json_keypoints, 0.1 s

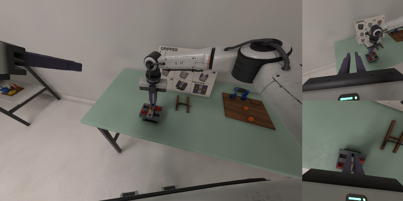R 531 -64 79, -1 0 -100, -26 -97 1, 9. L 455 191 377, 69 -43 -58, -53 -85 0, 19. Base. Head -7 48. Camera 148 -9 530, 67 -8 -74, -11 -99 0
{"right": {"points": [532.2, -63.7, 199.5, 534.8, -50.4, 79.4, 527.4, -78.2, 79.6]}, "left": {"points": [371.9, 242.5, 446.6, 444.2, 174.2, 376.7, 464.8, 207.2, 376.7]}, "base": [0.0, 0.0, 0.000], "head": [-0.114, 0.831]}

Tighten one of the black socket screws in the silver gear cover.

{"right": {"points": [533.3, -64.2, 200.5, 539.6, -57.1, 80.5, 526.4, -72.1, 80.5]}, "left": {"points": [372.2, 242.5, 446.4, 444.5, 174.2, 376.5, 465.1, 207.1, 376.5]}, "head": [-0.113, 0.831]}
